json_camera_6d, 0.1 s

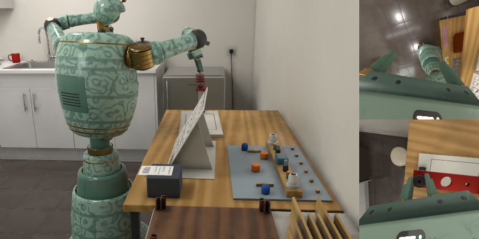R 120 -291 2153, 31 88 35, 27 27 -92, 28. L -439 -398 2212, 2 96 28, 84 14 -52, 110. Base. Camera 609, -2 -96 -28
{"right": {"position": [0.120, -0.291, 2.153], "rotation": [0.912, -0.379, 0.158, 0.273, 0.272, -0.923], "gripper": 0.028}, "left": {"position": [-0.439, -0.398, 2.212], "rotation": [0.540, -0.248, 0.804, 0.842, 0.136, -0.523], "gripper": 0.110}, "base": [0.000, 0.000, 0.000]}

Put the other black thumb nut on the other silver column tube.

{"right": {"position": [0.119, -0.285, 2.154], "rotation": [0.912, -0.379, 0.157, 0.273, 0.273, -0.923], "gripper": 0.000}, "left": {"position": [-0.439, -0.398, 2.212], "rotation": [0.540, -0.248, 0.804, 0.842, 0.136, -0.523], "gripper": 0.110}, "base": [0.000, 0.000, 0.000]}
